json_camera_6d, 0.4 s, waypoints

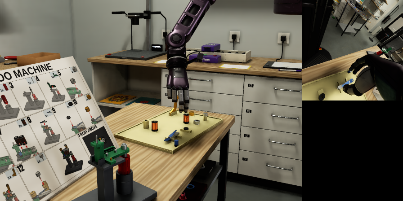R 95 17 1025, 3 94 33, 0 33 -95, 35, tips 12 16 105, 20 63 105, 5 63 105, -8 34 55, -18 33 50. Base. Camera 402, 0 -96 -27
{"arm": {"position": [0.095, 0.017, 1.025], "rotation": [1.000, -0.029, -0.011, -0.001, 0.326, -0.945], "gripper": 0.035, "thumb": [0.012, 0.016, 0.105], "index": [0.020, 0.063, 0.105], "middle": [0.005, 0.063, 0.105], "ring": [-0.008, 0.034, 0.055], "little": [-0.018, 0.033, 0.050]}, "base": [0.000, 0.000, 0.000]}

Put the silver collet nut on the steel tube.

{"arm": {"position": [0.161, 0.039, 1.161], "rotation": [0.930, -0.103, 0.352, 0.367, 0.250, -0.896], "gripper": 0.035, "thumb": [0.012, 0.015, 0.105], "index": [0.020, 0.063, 0.105], "middle": [0.005, 0.063, 0.105], "ring": [-0.008, 0.034, 0.056], "little": [-0.018, 0.033, 0.050]}, "base": [0.000, 0.000, 0.000]}
